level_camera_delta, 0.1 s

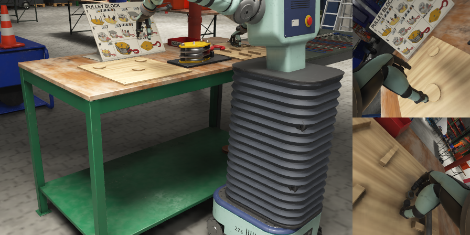R 357 392 2239, 0 100 0, -48 0 88, 16, tips 14 19 91, 14 60 91, 5 36 62. L -140 245 1645, 0 100 0, 66 -1 -75, 48, tips 13 2 105, 12 -81 106, 5 -37 62. Base. Camera 1248, 0 35 94, 100 -1 0

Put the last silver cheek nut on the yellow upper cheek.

R500501500500500500495t500506500i500495501m500500499 L500500500500500500499t500500500i500500500m500500500 B500500500
